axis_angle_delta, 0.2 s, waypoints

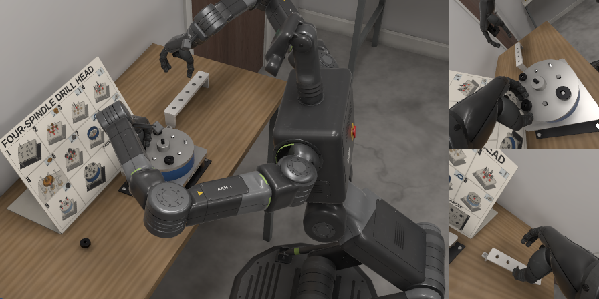R 471 -198 182, 0 1 -100, 97 -25 0, 59, tips 15 10 124, 24 84 125, 6 84 125, -10 40 66, -22 39 60. L 493 100 127, 0 0 -100, -1 100 0, 36, tips 15 -21 124, 24 -72 125, 7 -72 126, -10 -41 66, -21 -40 59. Camera -45 1357 1391, 17 -71 -68, -97 -23 0

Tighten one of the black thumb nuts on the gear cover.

right position: 0.0 0.0 0.0; gripper: 5.9; thumb: 0.0 -0.1 0.0; index: 0.0 0.0 0.0; middle: 0.0 -0.1 0.0; ring: 0.0 0.0 0.0; little: 0.0 0.0 0.0
left position: 0.0 0.0 0.0; rotation: 0.08 -0.02 1.00 3.9; thumb: 0.0 0.0 0.0; index: 0.1 0.0 0.0; middle: 0.0 0.0 0.0; ring: 0.0 0.0 0.0; little: 0.0 0.0 0.1
